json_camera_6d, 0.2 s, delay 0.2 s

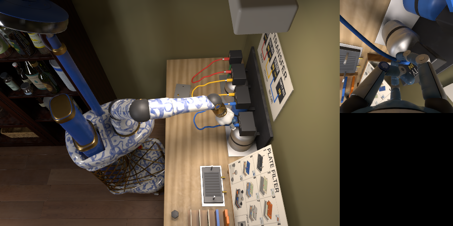R 314 63 1292, 49 45 75, 87 -24 -42, 17, tips 0 28 99, 10 2 141, -11 1 142. Base. Camera 2154, -7 -50 -86
{"arm": {"position": [0.314, 0.063, 1.292], "rotation": [0.008, -0.862, 0.506, 0.873, -0.241, -0.423], "gripper": 0.017, "thumb": [0.000, 0.028, 0.099], "index": [0.010, 0.002, 0.141], "middle": [-0.011, 0.001, 0.142]}, "base": [0.000, 0.000, 0.000]}

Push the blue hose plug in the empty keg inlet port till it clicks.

{"arm": {"position": [0.313, 0.063, 1.293], "rotation": [0.007, -0.862, 0.506, 0.874, -0.241, -0.422], "gripper": 0.031, "thumb": [0.000, 0.028, 0.101], "index": [0.022, 0.010, 0.141], "middle": [-0.022, 0.009, 0.141]}, "base": [0.000, 0.000, 0.000]}
